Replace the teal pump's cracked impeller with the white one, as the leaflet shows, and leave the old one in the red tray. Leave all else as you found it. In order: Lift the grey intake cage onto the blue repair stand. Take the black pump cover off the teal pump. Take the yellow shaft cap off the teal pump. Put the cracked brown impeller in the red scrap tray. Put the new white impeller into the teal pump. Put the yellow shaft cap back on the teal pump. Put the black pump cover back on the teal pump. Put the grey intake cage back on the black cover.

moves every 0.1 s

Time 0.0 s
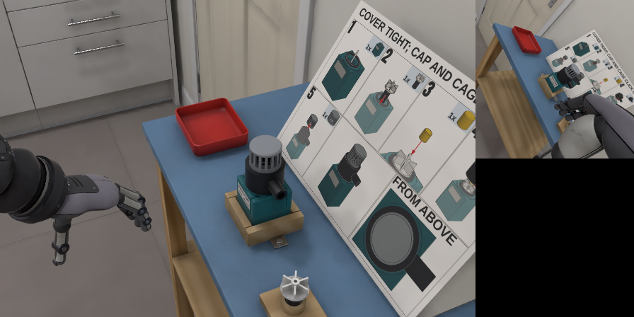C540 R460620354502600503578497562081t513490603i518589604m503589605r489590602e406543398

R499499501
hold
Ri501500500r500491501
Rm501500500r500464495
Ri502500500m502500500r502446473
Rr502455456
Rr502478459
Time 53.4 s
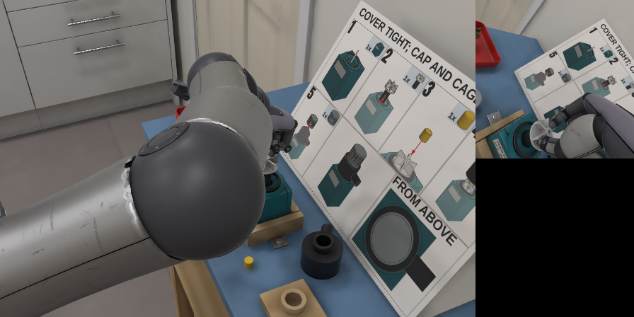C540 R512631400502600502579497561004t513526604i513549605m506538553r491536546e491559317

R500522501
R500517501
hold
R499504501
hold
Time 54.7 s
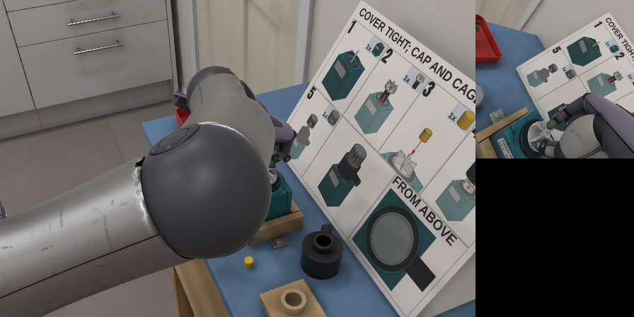C540 R512634400503600502580497560010t512522604i513552605m506538553r491536546e492560319

R499483499500514500500t500484500i499516500m500499503r501498506
R498488496500518500500t500490500i499513500m500499506r501498507
R497491490500521500500t500497500m499500505e495492504
R493495478500522500500m499500505r500500503
R489497465500522500500m499500504r500500502
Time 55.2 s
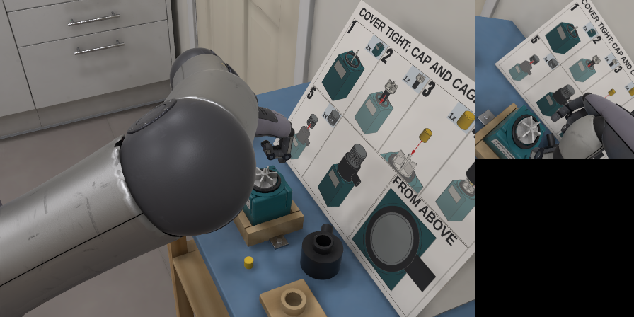C540 R510629395503600502594496534029t512510604i512567605m505536560r492534554e490556320

R487499456500522500500
R487500454500522500500
R488505458499521500500e496496481
R490511466499519500500
R494518477499515500500
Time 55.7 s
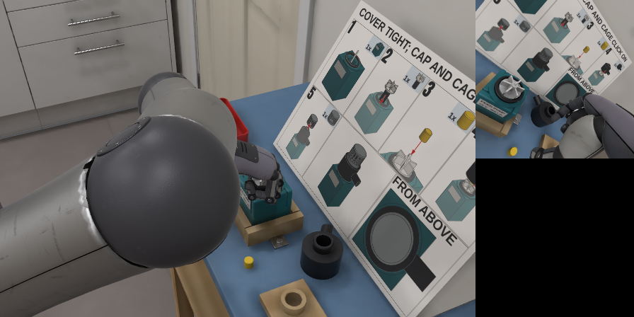C540 R503631377504600501600496504029t512511604i512567605m505536562r492534555e487553311

R496521487499512500500
R498516495
hold
hold
R499500501500500500500
R499499501
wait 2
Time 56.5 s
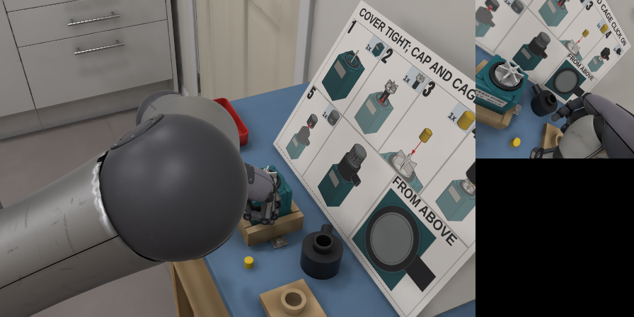C540 R502636375503600500600497496029t512511604i512568605m505536562r492534555e488554313

hold
R500499501
hold
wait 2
R499508500t500505501i500496501
R499517500i500495501
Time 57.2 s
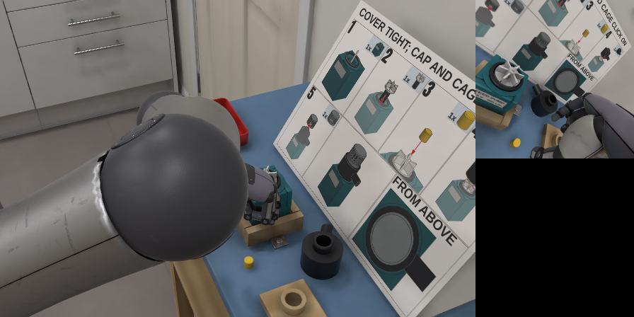C540 R502637375504600500600496496026t512512604i512566605m505536562r492534555e488554313

R499527501t500505500
R498532501t500504499i500495499e510516513
R498535502t501517496i502483496m501500498r500500499
R498535501t500504500i501493499m501500500r500501500
R499531501t501512498i502488497m500500498r500501498
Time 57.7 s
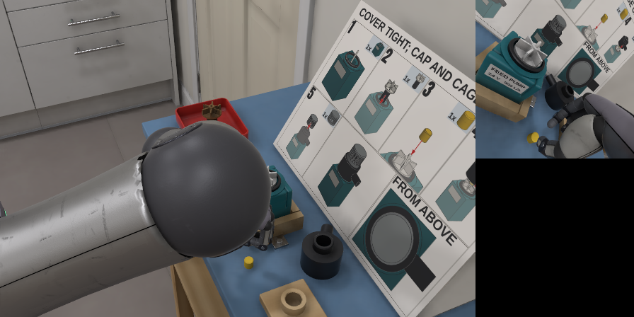C540 R502651375503600500600497496008t513524603i514553604m506536561r492534555e492560319

R499525500t500492502i499509502m500500501r500500501
R499518500
R499513500
hold
hold
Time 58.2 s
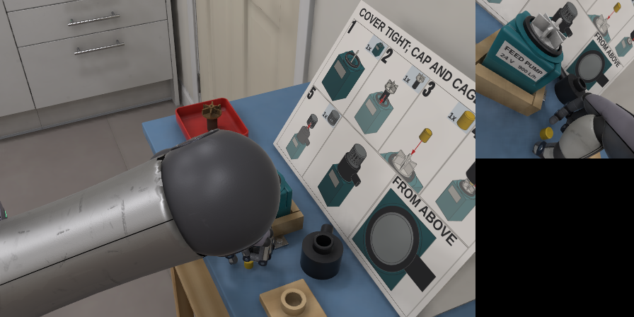C540 R502658375503600500600497496019t513517605i513562605m505536562r492534556e494564323

hold
hold
R500500499
R500500498
hold
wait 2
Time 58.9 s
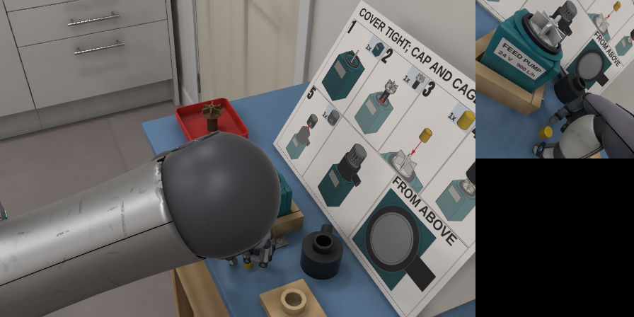C540 R502658374503600500600497496019t513517605i513562605m505536562r492534556e494564322

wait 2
Rt500507500i500494500
hold
Rt500507500i500494500
Rt500506500i500494500
Rt499505500i500494500
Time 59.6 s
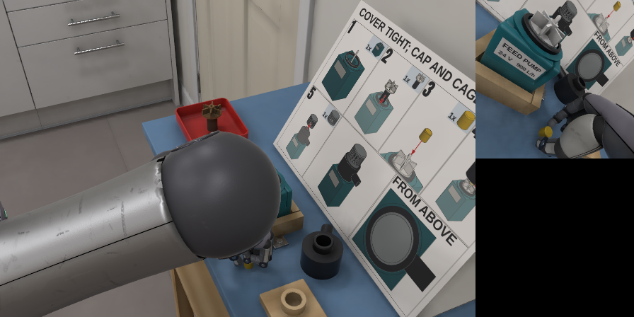C540 R502658374503600500600497496007t513525605i513554606m506536562r492534556e494564322

Rt499505500i500494500
Rt500505500i501494500
Rt500502499i500497499
Rt501506498i501493498r500500499
Rt501510496i501490496m500500498r500500497
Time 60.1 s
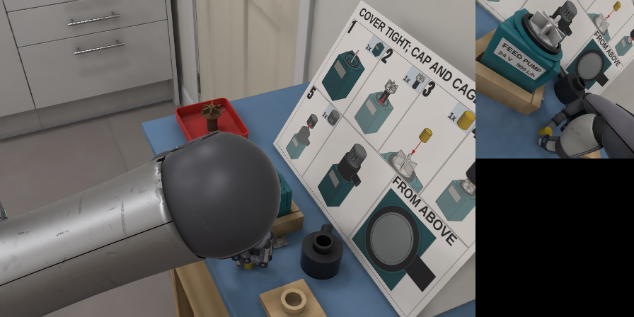C540 R502658374503600500600497496003t513528605i513550606m505536562r492534555e494564322

Rt501513496i502488496m500500497
Rt501512496
R499497501t501512496m500500497r500500498
R499493501m500500497r500500498
R499487501i502488496r500500498
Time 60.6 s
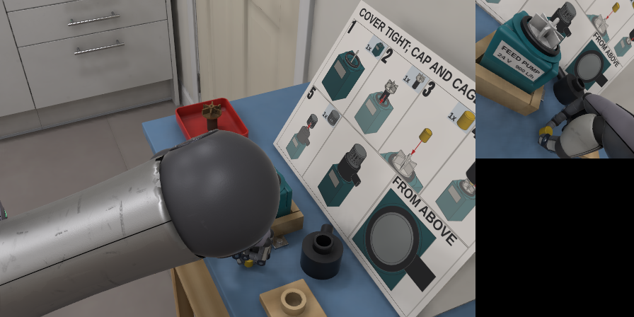C540 R502657374504600500600496496002t513529604i513550606m506537558r492534551e494564322

R499480501
R499471501m500500497r500500498e494486487
R499460501e490482484
R499451502e487478480
R499443503m500501498r500501498e483476479
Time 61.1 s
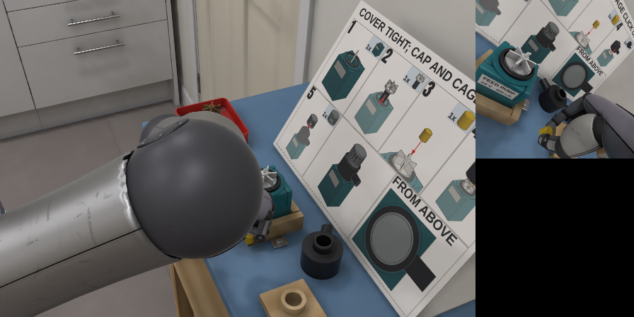C540 R502642375504600500600496496002t513529604i513550606m506537554r492534549e491557317

R501445513e485479490
R505455528
R509471543
R511485552m500500499r500501499
R511496550
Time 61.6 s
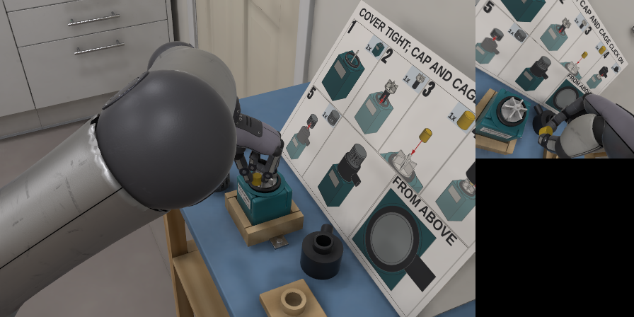C540 R506627389503600500600497496002t513529604i513550606m506538553r492535547e487551322

R510502542e502509537
R507506529e503510526
R504509517e503509516
R501508507
R500505502
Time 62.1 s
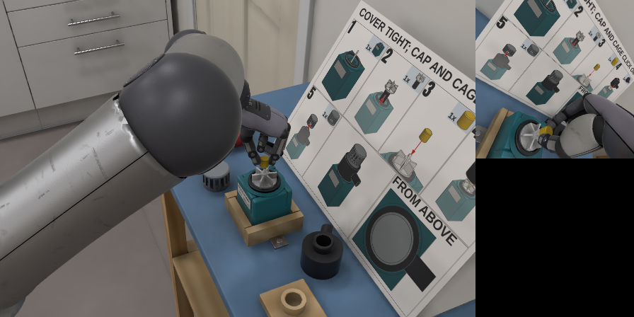C540 R508630399503600500600497496002t513529604i513550606m506538552r492536547e488555333

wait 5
R499500500
hold
hold
R500500500
hold
R501501500
hold
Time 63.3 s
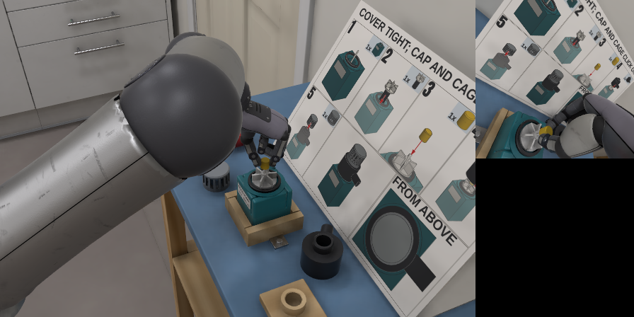C540 R509630399503600500600497496002t513529604i513550606m506538552r492536547e488555333

hold
R499500501
hold
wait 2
R499501500
R499503500
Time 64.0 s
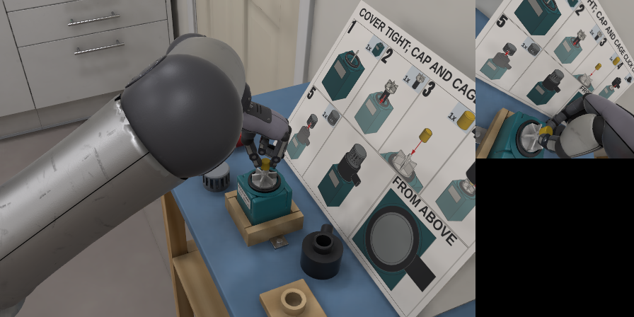C540 R509631399503600500600497496002t513529604i513550606m506538552r492536547e488555333

R500505500
R500505500
hold
hold
hold
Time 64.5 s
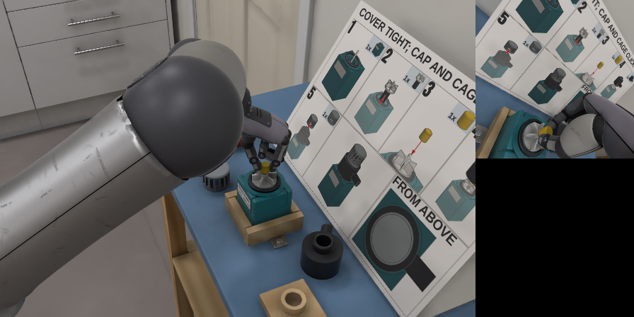C540 R509633399503600500600497496002t513529604i513550606m506538552r492536547e488556334

hold
R500499500t501508498i502491497
R500497500t500503499i500497499
R500494500t500499500i500501500
R499491500t500498500i499502500
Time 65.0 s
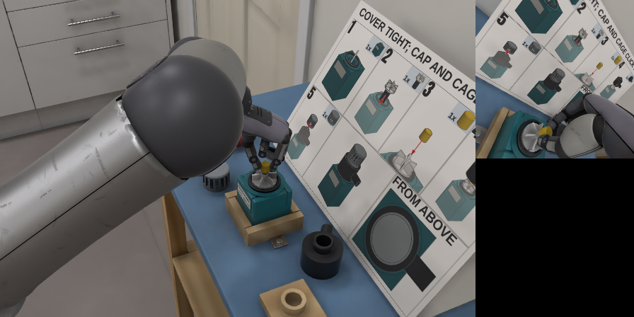C540 R509632399503600500600497496005t513527605i513551606m506538552r492536547e488555334

R498489501t500497500i500503500
R497488501t500496500i499504500
R497491501t500494500i500506500m500499504r500499504
Rt500496500m500499503
R499498500m500499507r500500505
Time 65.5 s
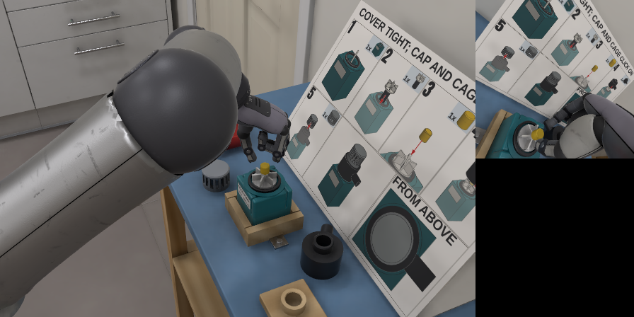C540 R508628399504600500600496496013t512521605i513557606m506537555r492535550e487554333

Rr500499505
Rm500500505
Rt500505500i500494500m499500504r500499503
R499501501
R499503501t500505500i500493500
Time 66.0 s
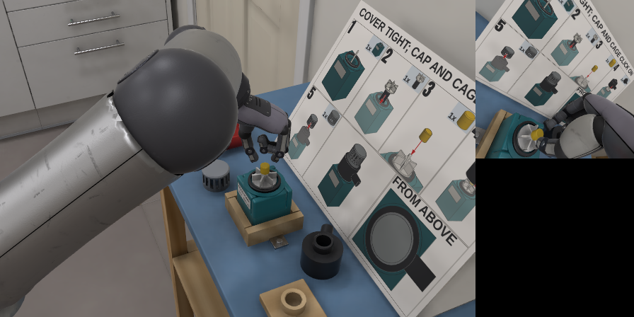C540 R508628399503600500600497496007t513525605i513553606m505536562r492534555e487554333

R499505500t500505500i501493500
R499505500t500504500i501494500
R499506500t500504500
R499507500t500503499i500495498e504505501
R499508500t501511496i502488495m500500498r500500499
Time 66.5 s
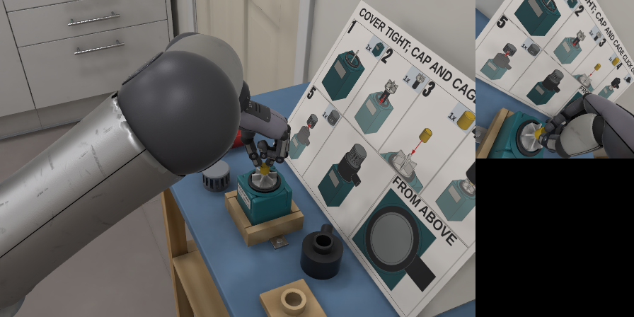C540 R509631399504600500600496496000t513530604i514546605m505536562r492534555e487554334

R499508500t500502500i499500500m500501500r500500501
Ri500499500
Rt501508497i502489496m500500499r500500499
R498503500t502517492i504480490m501500497r500500497
R499499500t502516493i504481491
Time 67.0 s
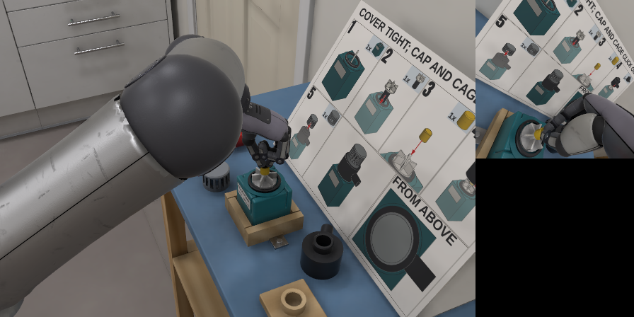C540 R509631399504600501600496496000t513534603i514545605m505537561r492534554e488555333

R499493500t501513495i502485493m500500497r500500498
R499486500t501510495i502487494m500500497r500500498
R498481501t501506497i501492496r500500498
R499482501t500496502i497505502m500500504r500500503
R499489501
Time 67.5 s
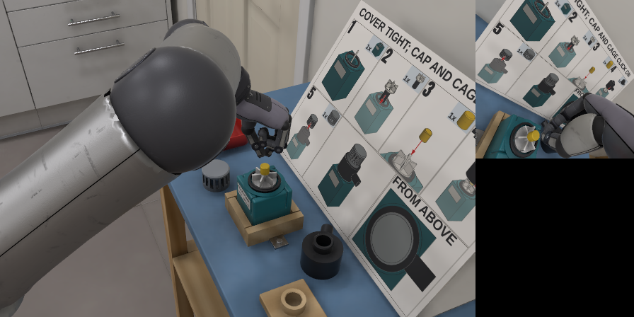C540 R509626399504600500600497496000t512533604i514544605m505536559r492534553e487553332

Ri499504501m500500505
hold
hold
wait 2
R499499500t500496501i500506502m500500504
Rt500483502i501520503m499504519
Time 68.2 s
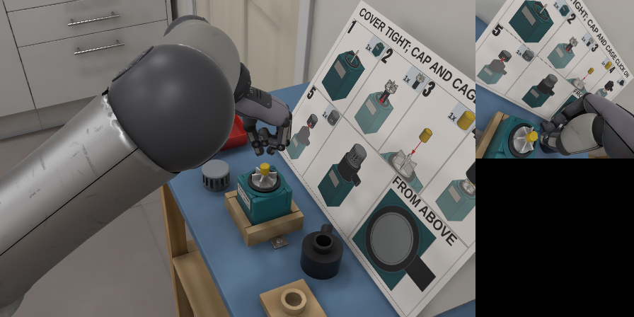C540 R509625399503600500600497496000t512531605i513548606m505537563r492534555e486552332

Rt500469501i504531502m499524537
Rt501463498i504531499m499544538
Rt501471496i505525496m500545524
Ri504514496m502534507
Rm501517500
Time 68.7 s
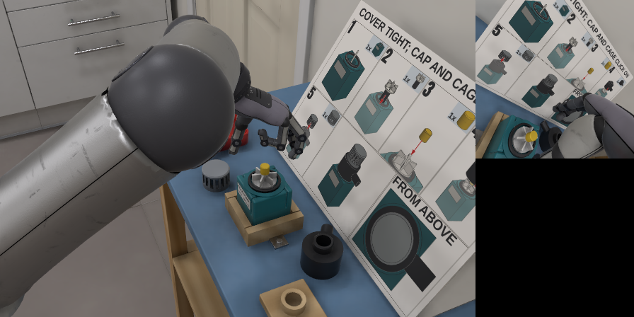C540 R509625399503600500600497496080t513492604i519586605m504582606r492534555e486552332

hold
hold
hold
hold
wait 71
R502500497500494500500t499504501i500498500m500496500
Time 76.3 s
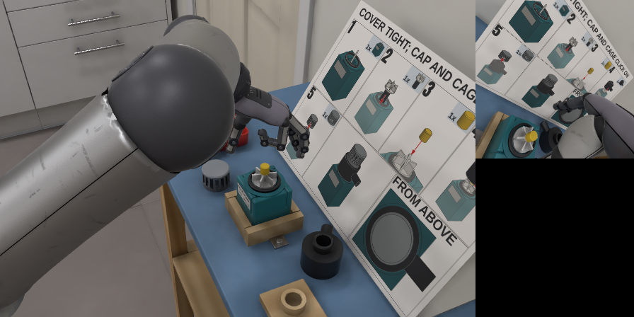C540 R509625399503600500600497496081t513489603i520588605m505590605r492534555e486552332

R505500493500488500500e506504481
R510500488500480500500e509506469
R513500485500474500500e510509461
R516500483500468500500
R517500481500465500500
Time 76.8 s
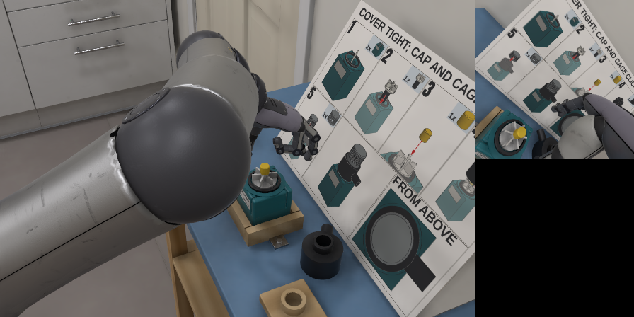C540 R514625394503600501597497525078t512493604i520582606m505586605r492534555e489555319

R517500481500464500500
R517500481500464500500
R517500481500464500500e504524458
R518501481500463500500
R518501481501463500500
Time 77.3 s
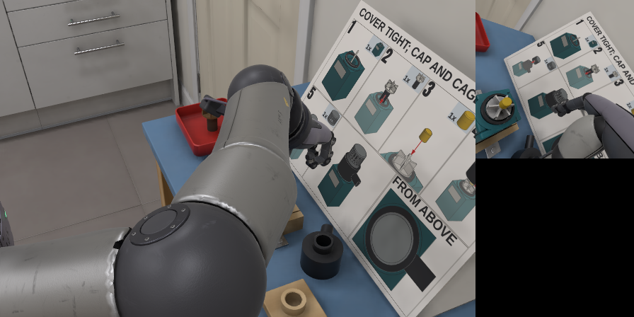C540 R524625386502600502570497571078t512493604i520582606m505586605r492534555e491563300

R517503482501463500500
R515505484501463499500
R513508486500463499500
R511511488500463499500
R510514490500463499500e509529502
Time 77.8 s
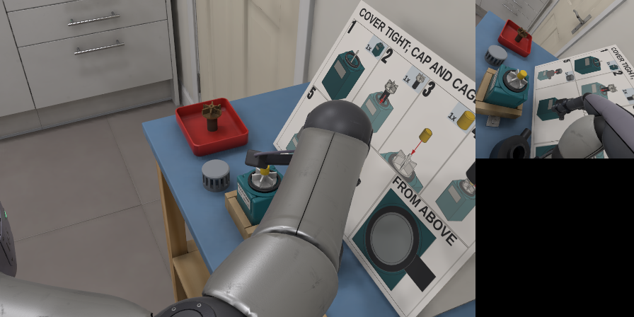C540 R532628381500600503523497597078t512493604i520582606m505586605r492534555e493575293

R507518492500462500500e511528510
R504522494500463500500e511527514
R501524496500465500500
R500525498500468499500
R499521499500473499500
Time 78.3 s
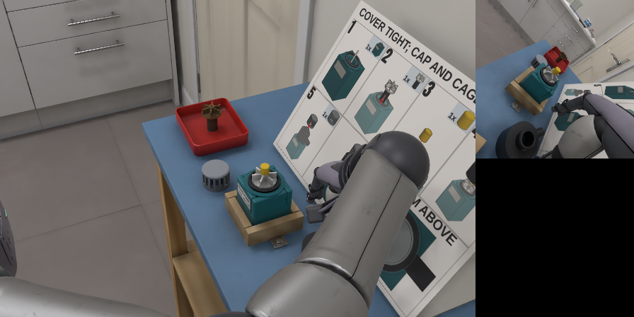C540 R535636381498600503475496597078t512493604i520582606m505586605r492534555e497585299

R499517500500480499500
R499509500500488500500
R499504501
hold
hold
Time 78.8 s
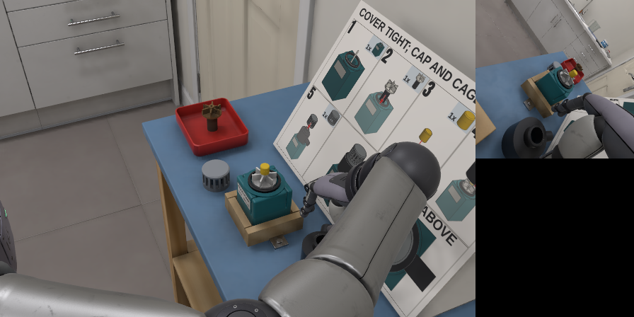C540 R534642381498600503453496588078t512493604i520582606m505586605r492534555e499588303

hold
R499509499t500501501i500502499m500499500
R500518499
R500526498
R500526499
R499522500
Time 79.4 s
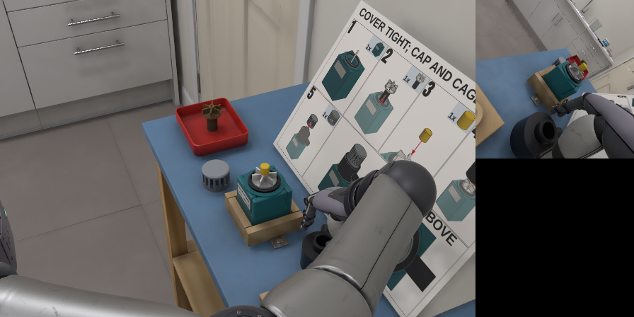C540 R535649381498600503453496588076t512494605i519581607m505585605r492534555e499591303

R499515500
R499508501
R499503501i501505498
Ri501504498
hold
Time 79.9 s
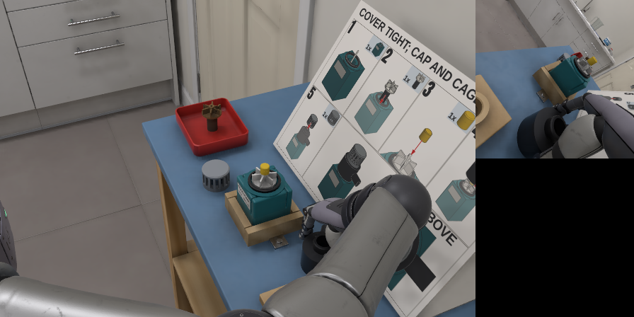C540 R535654381498600503453496588077t512494605i520581607m505585605r492534555e499593303

Ri500503499
Rt500504500i500502499m500496500
Rt500511500i500494499m500488500
Rt500511500m500488500
Rt500510499m500488500
Rt500510500i500494499
Rt500498500i500491500m501500500
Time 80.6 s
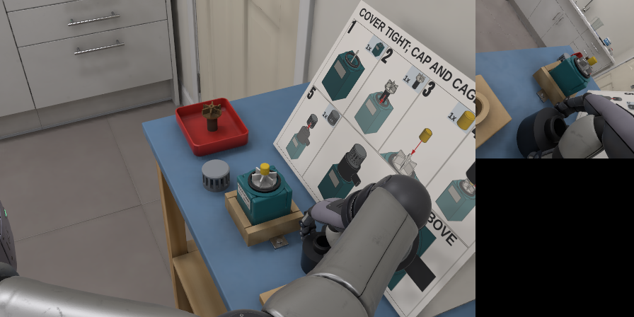C540 R535654381498600503453496588056t513505604i520574606m505573605r492534555e499593303

Rt500505500i500500499m500497500
Rt501518499i500497500m500492499r500500498
Rt502531495i499493500m500487497
Rt502531495i499488500m500486497r500500497
Rt502529494i499486499m500483496
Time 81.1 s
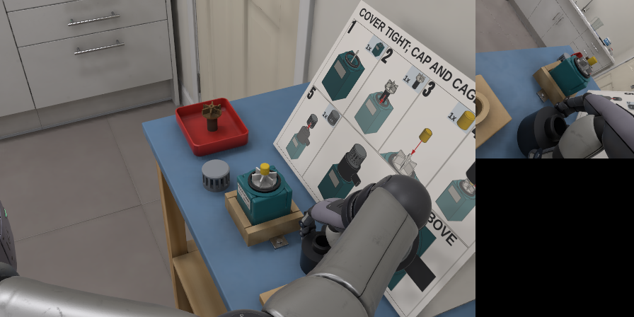C540 R535654381498600503453496588053t513508605i520574606m505573605r492534553e499593303

R498495500i499485499m500482496r500500498
R498490500t501529494r500500498
R498482500500499500500r500500498
R499474501500497500500e499494499
R499464501500493500500r500500498
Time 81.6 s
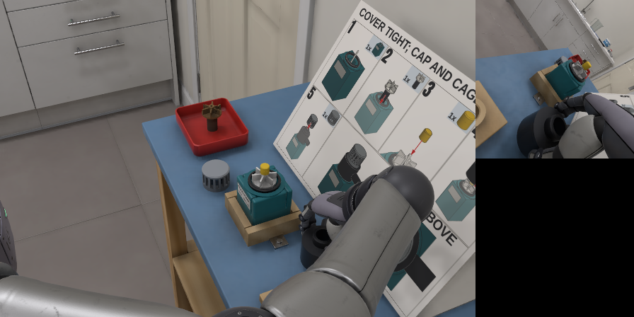C540 R534650381498600503453496588052t513508605i520573605m505573605r492534550e499591303

R499454501500488500500
R497445502500483500500
R494441506500479500500r500501498
R485447516500476500500
R475457528500474500500
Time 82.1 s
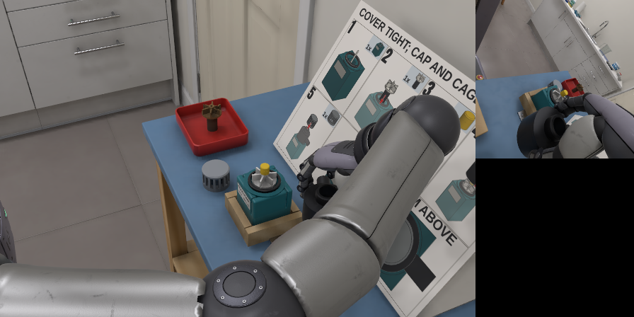C540 R532627384497600503432496573052t513508605i520573605m505573605r492535548e500583310

R464474538500474500500
R459487544500476500500i498486499r499501499e499495541
R459497543499478500500e498501541
R463502540500481500500
R473510530500486500500
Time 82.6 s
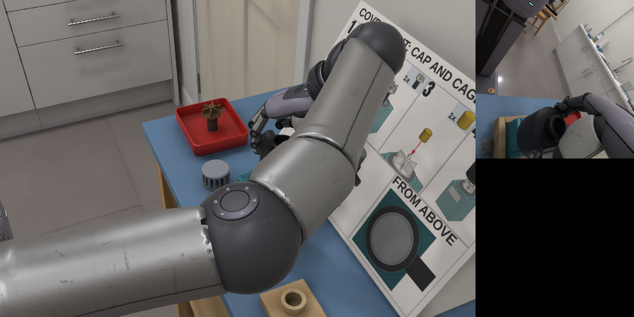C540 R516621402496600501411496545052t513508605i520573605m505573605r491536546e499580327

R483517519500492500500
R492520509
R497517503
hold
R499504500
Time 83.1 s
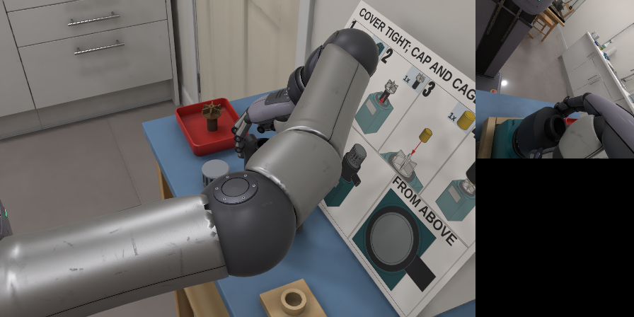C540 R512628407496600501408496539052t513508605i520573605m505573605r491536546e499583332

hold
hold
hold
R499503501
R500506502
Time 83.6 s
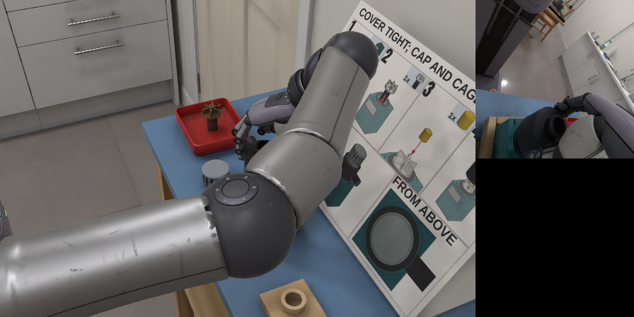C540 R512629407496600501408496539052t513508605i520573605m505573605r491536546e499583332

R500510502
R500511502
R500510501
R499508501
R499504500500499499500
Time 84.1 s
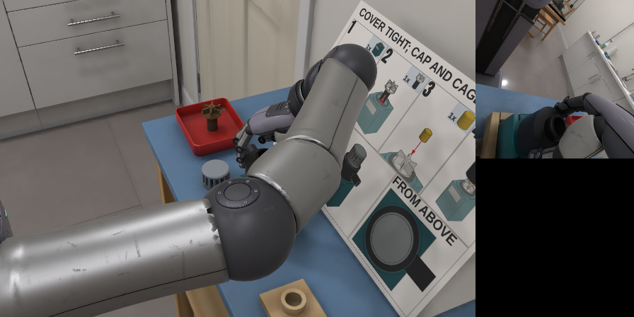C540 R512633408496600501408496539052t513508605i520573605m505572605r491536546e499585333

hold
hold
R499502500500500500500
hold
hold
R499502501500506500500
